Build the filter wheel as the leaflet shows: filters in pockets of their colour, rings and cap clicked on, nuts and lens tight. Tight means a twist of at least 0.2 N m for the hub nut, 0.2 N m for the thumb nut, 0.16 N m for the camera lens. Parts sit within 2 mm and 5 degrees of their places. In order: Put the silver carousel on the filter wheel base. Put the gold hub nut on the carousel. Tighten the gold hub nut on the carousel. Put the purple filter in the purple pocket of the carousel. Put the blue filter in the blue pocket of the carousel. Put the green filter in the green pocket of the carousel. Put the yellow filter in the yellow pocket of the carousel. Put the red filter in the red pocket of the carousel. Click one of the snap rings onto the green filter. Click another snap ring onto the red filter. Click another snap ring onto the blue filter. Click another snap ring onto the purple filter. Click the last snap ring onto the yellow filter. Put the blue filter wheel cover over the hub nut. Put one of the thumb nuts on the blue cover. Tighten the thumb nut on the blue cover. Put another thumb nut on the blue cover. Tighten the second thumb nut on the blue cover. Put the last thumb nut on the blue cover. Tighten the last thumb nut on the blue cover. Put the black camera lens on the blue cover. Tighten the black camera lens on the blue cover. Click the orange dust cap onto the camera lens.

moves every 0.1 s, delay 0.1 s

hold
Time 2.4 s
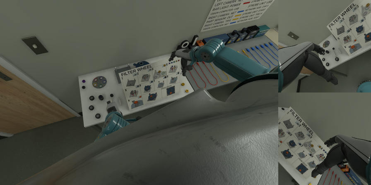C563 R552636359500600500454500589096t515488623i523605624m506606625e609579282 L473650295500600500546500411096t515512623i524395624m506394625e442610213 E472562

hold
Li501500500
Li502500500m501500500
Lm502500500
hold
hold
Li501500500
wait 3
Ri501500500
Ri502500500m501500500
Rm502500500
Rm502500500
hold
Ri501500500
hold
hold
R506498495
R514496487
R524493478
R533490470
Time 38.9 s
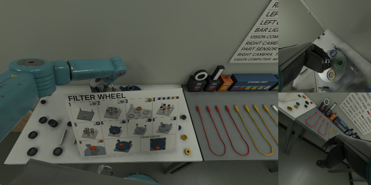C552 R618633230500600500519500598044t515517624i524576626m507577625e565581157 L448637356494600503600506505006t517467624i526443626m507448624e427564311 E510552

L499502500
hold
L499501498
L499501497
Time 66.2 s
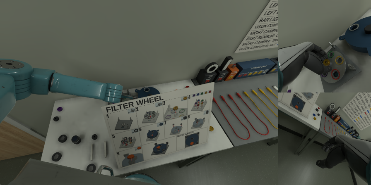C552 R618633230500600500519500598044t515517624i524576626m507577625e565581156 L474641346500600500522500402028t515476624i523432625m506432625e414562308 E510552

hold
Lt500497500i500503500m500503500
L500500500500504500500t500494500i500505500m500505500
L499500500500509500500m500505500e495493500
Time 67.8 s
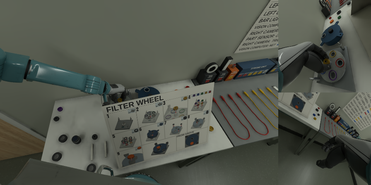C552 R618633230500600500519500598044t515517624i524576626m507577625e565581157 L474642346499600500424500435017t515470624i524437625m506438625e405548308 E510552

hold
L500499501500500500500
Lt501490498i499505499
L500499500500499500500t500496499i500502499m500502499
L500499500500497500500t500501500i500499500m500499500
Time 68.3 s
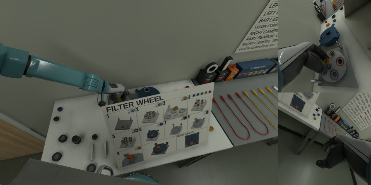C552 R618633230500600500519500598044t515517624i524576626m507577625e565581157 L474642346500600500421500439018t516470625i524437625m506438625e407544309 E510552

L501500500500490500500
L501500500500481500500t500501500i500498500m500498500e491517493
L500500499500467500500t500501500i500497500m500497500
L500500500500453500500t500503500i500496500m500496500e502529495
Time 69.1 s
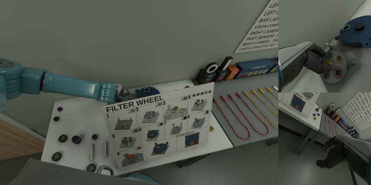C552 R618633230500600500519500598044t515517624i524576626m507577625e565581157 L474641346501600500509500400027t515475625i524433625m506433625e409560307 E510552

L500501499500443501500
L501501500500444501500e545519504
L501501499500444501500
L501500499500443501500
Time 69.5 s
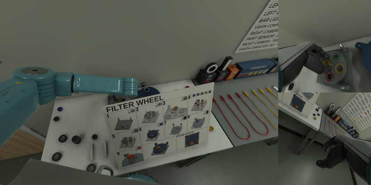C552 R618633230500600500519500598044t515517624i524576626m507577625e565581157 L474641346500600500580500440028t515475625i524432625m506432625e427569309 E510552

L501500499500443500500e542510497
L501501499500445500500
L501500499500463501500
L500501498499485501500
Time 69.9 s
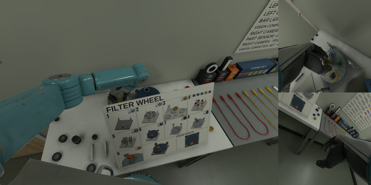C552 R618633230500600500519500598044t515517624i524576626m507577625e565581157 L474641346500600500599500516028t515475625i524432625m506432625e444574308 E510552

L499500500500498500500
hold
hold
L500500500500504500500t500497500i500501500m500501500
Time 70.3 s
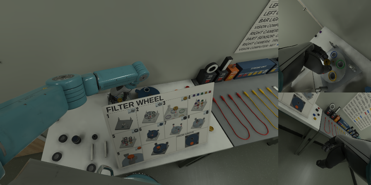C552 R618633230500600500519500598044t515517624i524576626m507577625e565581157 L474641346500600500598500522028t515475625i524432625m506432625e447574307 E510552

L500500500500509500500t500494500i500506500m500507500
L499501500500517500500i500510500m500510500
L500501500500525500500t500495500i500504500m500505500
L500500500500538500500t500498500m500501500e474494504
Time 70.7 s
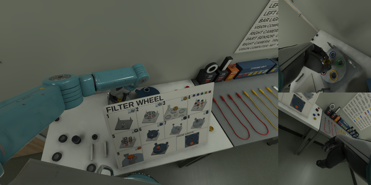C552 R618633230500600500519500598044t515517624i524576626m507577625e565581157 L474642346500600500600500504019t515472625i524437626m506437626e444574308 E510552

L500500500500549500500t500493498i499500499m500501499
L499500500500554500500t500489497i499504499m500505498
L499500500499554500500t500487496i499505499m500506498e460483501
L499500501499554500500m500506498
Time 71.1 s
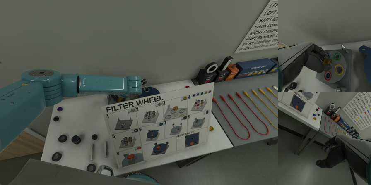C552 R618633230500600500519500598044t515517624i524576626m507577625e565581157 L474641346500600500578501437018t516470625i524437625m506437625e430571309 E510552

L499500501499555500500t500487496i499506498e458479497
L499500501500555499500
L499500501500554499500e461477492
L499500501499555499500i499505499
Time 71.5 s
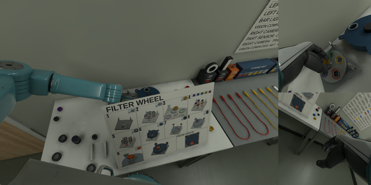C552 R618633230500600500519500598044t515517624i524576626m507577625e565581157 L474641346499600500508500400017t516469624i524437625m506438625e413563308 E510552

L499500501499555500500
L499501500499554499500e489471501
L500501500499550499500t499489497i499506498m500507497
L500499502500532499500
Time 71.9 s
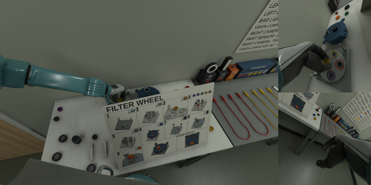C552 R618633230500600500519500598044t515517624i524576626m507577625e565581157 L474642345499600500433499426017t516468624i524437626m506437626e403552306 E510552

L500499502500512499500
hold
L499499501500500500500
hold
Lt500491498i499505499m500506498
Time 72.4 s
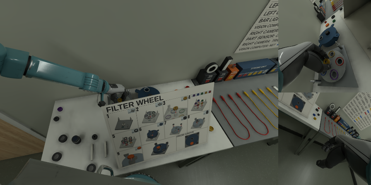C552 R618633230500600500519500598044t515517624i524576626m507577625e565581157 L474642345500600500420500440017t515469624i524437625m507437625e406545309 E510552

L500499501500498500500t500496499i500502499m500502499
L500499501500496500500t500501500i500499500m500499500
L500500500500489500500t500501500
L500500500500480500500t500502500i500498500m500498500
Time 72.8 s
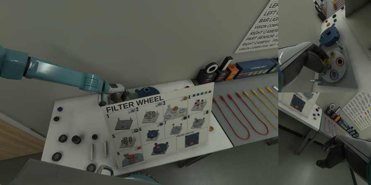C552 R618633230500600500519500598044t515517624i524576626m507577625e565581157 L474642346500600500423500437020t516471625i524436625m507436626e406546308 E510552

L500500500500466500500t500502500i500497500m500497500
L500500500500453501500t500503500i500496500m500496500e502531494
L500500500501446500500
L501499500501445500500e528524507
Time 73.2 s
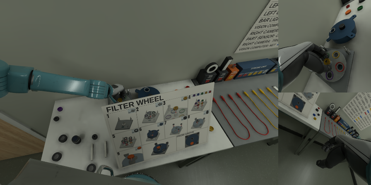C552 R618633230500600500519500598044t515517624i524576626m507577625e565581157 L474641346500600499468499405026t515473625i524433625m507433626e403557305 E510552

L501500500501445500500
L501500500501445501500e542521509
L501501499500445501500
L502500499500445501500
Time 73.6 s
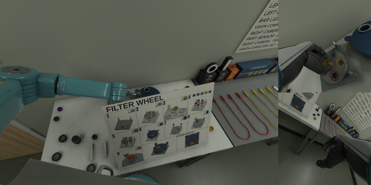C552 R618633230500600500519500598044t515517624i524576626m507577625e565581157 L474641346501600500547500412028t515475625i524432625m507431626e416567307 E510552

L502501499500445501500e545516502
L501500500500445501500
L501500500500446501500
L501500499500448501500
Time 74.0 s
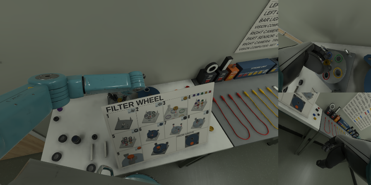C552 R618633230500600500519500598044t515517624i524576626m507577625e565581156 L474641346500600500597500474028t515475625i524432625m507431626e434574308 E510552

L501500499500466501500
L501500499500487500500
hold
hold
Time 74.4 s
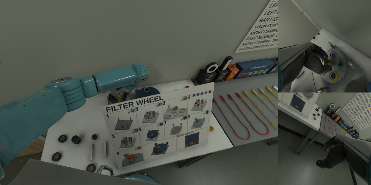C552 R618633230500600500519500598044t515517624i524576626m507577625e565581156 L474641346500600500599500515028t515475625i524432625m507431626e445576306 E510552

L500501501500505500500t500496500i500502500m500503500
L500501501500510500500t500493500i500507500m500506500e494497502
L500500500500517500500i500510500
L499500500500525500500t500494500i500505500m500506500
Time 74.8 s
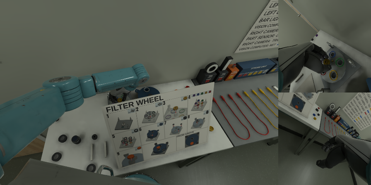C552 R618633230500600500519500598044t515517624i524576626m507577625e565581156 L474641346500600500600500505021t515471625i524435625m507435626e444576307 E510552

L499500500500537500500t500497499i499500500m500502499
L500500500500547500500t500492498i499501499m500503499e465490503
L500500500500552500500t500488496i499504498m499504497
L499500500500553500500t500486496i499506498m499506497
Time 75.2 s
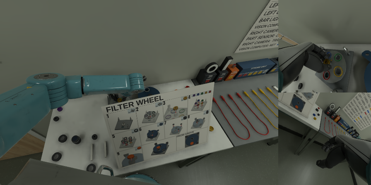C552 R618633230500600500519500598044t515517624i524576626m507577625e565581157 L474641346500600500586501448019t516470625i524437626m507436626e433573308 E510552

L499500500499553500500e458481498
L498500500499553500500
L498500501499553499500t498488496e459478493
L498500501500553499500
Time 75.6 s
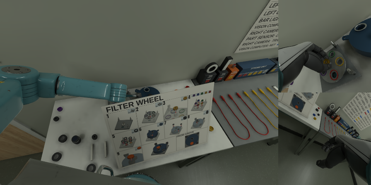C552 R618633230500600500519500598044t515517624i524576626m507577625e565581157 L474642346499600500524500403017t517469625i524438625m506437625e416566307 E510552

L498500501500553500500e468477492
L498500501500553500500
L498500501499551499500e489471502
L499501501499547499500
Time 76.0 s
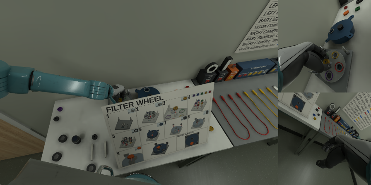C552 R618633230500600500519500598044t515517624i524576626m507577625e565581157 L474642345499600500448499415017t517469624i524437625m506436625e403557305 E510552

L499499503500532499500
L499499504500514499500
L499499503500503500500
hold
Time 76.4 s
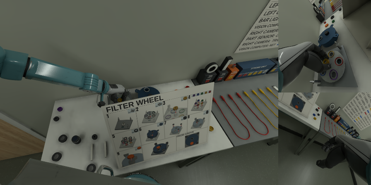C552 R618633230500600500519500598044t515517624i524576626m507577625e565581157 L474642345500600500419500441017t516468624i524438625m506436625e405546308 E510552

Lt498490497i499504499
L499499503500497500500t499496499i500502499m500503499
L499499503500496500500t500501500i500499500m500499500
L500499503500490500500t500501500
L500499502500482500500t500502500i500498500m500498500
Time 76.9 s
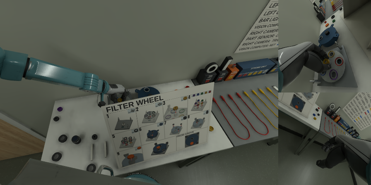C552 R618633230500600500519500598044t515517624i524576626m507577625e565581157 L474642345500600500420500440018t516469624i524437625m506435625e405547308 E510552

L500500501500470500500t500502500i500498500m500498500
L500500501501457500500t500502500i500497500m500497500
L500500502501450500500t500502500m500498500e511528498
L500499501501449500500t500502500
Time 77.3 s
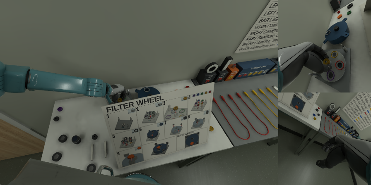C552 R618633230500600500519500598044t515517624i524576626m507577625e565581157 L474642345500600499452499412023t516472624i524434625m506433625e402558303 E510552

L501499501501449500500t499502500i500499500
L501500500501449501500i500499500e537520509
L501501500500449501500
L502500500500449501500
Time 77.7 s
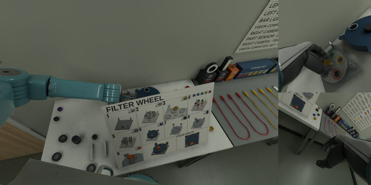C552 R618633230500600500519500598044t515517624i524576626m507577625e565581157 L474641346500600500525500403027t516474624i524432625m506432625e413567306 E510552

L502500499500448501500e543517503
L501500499500449501500
L501501500500449500500
L501501500500450500500m501500500e540508499
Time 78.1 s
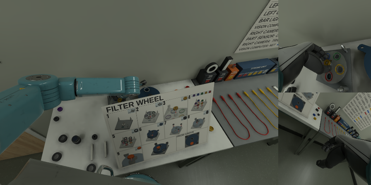C552 R618633230500600500519500598044t515517624i524576626m507577625e565581157 L474641346500600500585500447028t515475624i524432625m506432625e430575307 E510552

L501500499500464501500
L501499499500485501500
hold
L500500500
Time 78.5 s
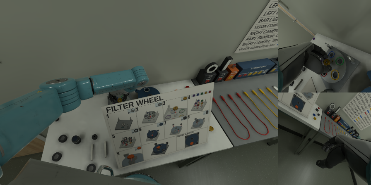C552 R618633230500600500519500598044t515517624i524576626m507577625e565581157 L474642346500600500600500495028t515474624i524432625m507432625e441577306 E510552

Lt500499500i500501500m500502500
L501500501500503500500t500495500i500505500m500505500
L500500501500507500500m500505500
L500500500500514500500i500505500m500505500
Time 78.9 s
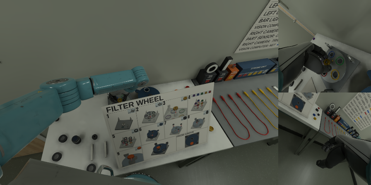C552 R618633230500600500519500598044t515517624i524576626m507577625e565581157 L474642346500600500600500494025t515473624i524433625m507433625e441577306 E510552

L500501500500522500500t500501500i500505500m500506500
L500500501500535500500t499500500i500501500m500501500
L500500501500549499500t500495499i499502499m500502499e462488503
L500501500500557499500t501489497i499502498m500503497
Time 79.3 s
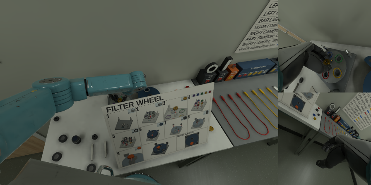C552 R618633230500600500519500598044t515517624i524576626m507577625e565581157 L474642346499600500592501461020t515473625i524438626m507437626e434576306 E510552

L499501499499558500500t501486496i499504498m499506497e453480498
L499500499499558500500
L499500500500559500500t499489497i499505499e455476493
L499500501500559499500
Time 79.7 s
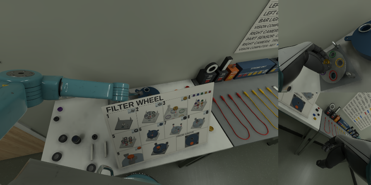C552 R618633230500600500519500598044t515517624i524576626m507577625e565581157 L474642346499600500531500405017t517470624i524438625m506437625e415568306 E510552

L498500501499559499500
L498500501499554500500t498489497e479472497
L499501500499548500500
L499500501499542499500e509464514
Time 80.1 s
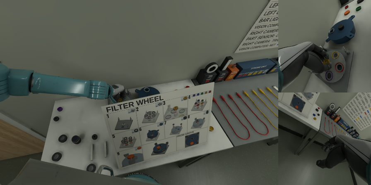C552 R618633230500600500519500598044t515517624i524576626m507577625e565581157 L474642345499600500449499414017t517470624i523438625m506437625e402557304 E510552

L498499502500525499500
L498499503501508499500
L499500503500501500500
hold
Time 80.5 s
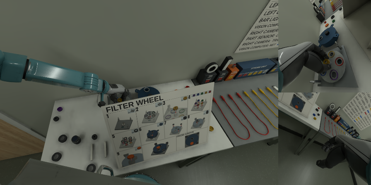C552 R618633230500600500519500598044t515517624i524576626m507577625e565581157 L474642345500600500419500441017t516469624i523438625m506437625e404548307 E510552

hold
L499499502500497500500t499492498i500504499m500504499
L499499502500495500500t500497500i500501500m500501500
L499500502500488500500t500501500i500499500m500499500
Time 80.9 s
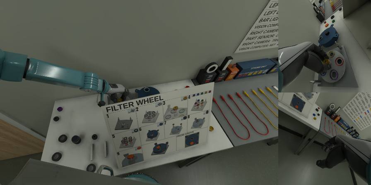C552 R618633230500600500519500598044t515517624i524576626m507577625e565581157 L474642345500600500420500440017t516470624i524438625m506437625e404548307 E510552

L500500501500478500500t500501500i499499500
L500500501500462501500t500502500i500498500m500498500e496529490
L500500501501448501500t500502500i500498500m500497500
L500500501501441500500t500503500i500498500e522530502
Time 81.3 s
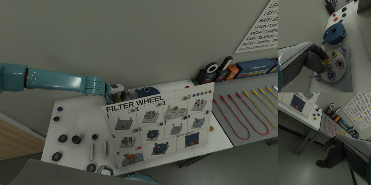C552 R618633230500600500519500598044t515517624i524576626m507577625e565581157 L474642346499600499443499418021t516472624i524435625m506435626e401556304 E510552

L501500501501439500500
L501500501501439500500t500501500i500498500m500498500e543525509
L501500499501439501500
L501500499501440501500e550521506
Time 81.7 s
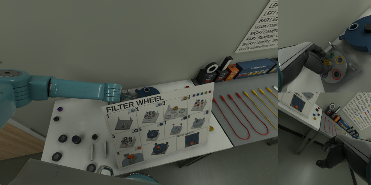C552 R618633230500600500519500598044t515517624i524576626m507577625e565581157 L474642346501600499528499404027t515475624i524433625m506433626e413568305 E510552

L501500499500440501500
L501500500500440501500
L501500499500444501500e546510499
L502501498500465501500
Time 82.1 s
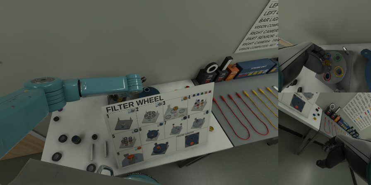C552 R618633230500600500519500598044t515517624i524576626m507577625e565581157 L474641346500600500592500461027t515475624i524433625m506432626e433577306 E510552

L501500499500487501500i500499500
hold
Lm501500500
L501500500500501500500t500497500i500503500m501503500
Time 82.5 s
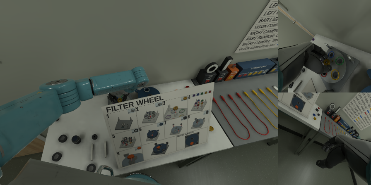C552 R618633230500600500519500598044t515517624i524576626m507577625e565581157 L474642346499600500600501492028t516474624i524432625m506432626e441578306 E510552

L501500500500504500500t500495500i500505500m501505500
L500500500500509500500i500505500m500506500
L499501500500517500500t499496500i500505500m500506500
L500501500500526499500t499501500i500505500m500501500
